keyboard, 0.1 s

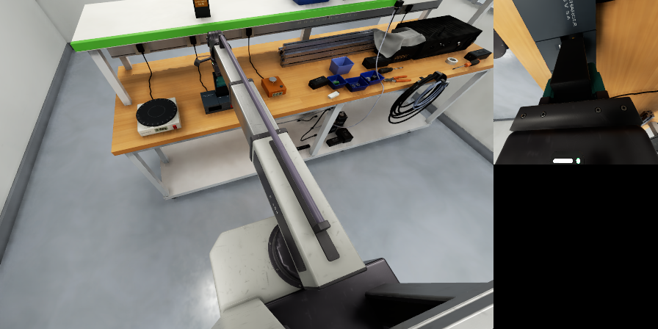R -132 580 880, 0 100 0, -30 0 95, 38. Base. Camera 1517, 0 84 54, 100 0 0

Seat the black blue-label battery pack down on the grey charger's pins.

> f1 x37
